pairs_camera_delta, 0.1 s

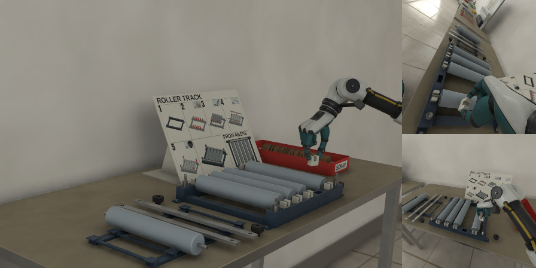R 346 66 1865, -5 98 20, -86 6 -51, 13, tips 14 27 124, 15 65 125, 7 45 63, -10 43 56, -22 42 51. Base. Camera 532, 5 -98 -19

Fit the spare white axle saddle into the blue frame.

position x=+0 y=+9 z=-43 rotation rx=+0.1 ry=-7.9 rz=-1.4 grip=-13 thumb thumb_x=+3 thumb_y=+31 thumb_z=-12 index index_x=+6 index_y=-29 index_z=-12 middle middle_x=+0 middle_y=+0 middle_z=+0 ring ring_x=+0 ring_y=+0 ring_z=+0 little little_x=+0 little_y=+0 little_z=+0 | base forward=+0 left=+0 turn_left=+0.0
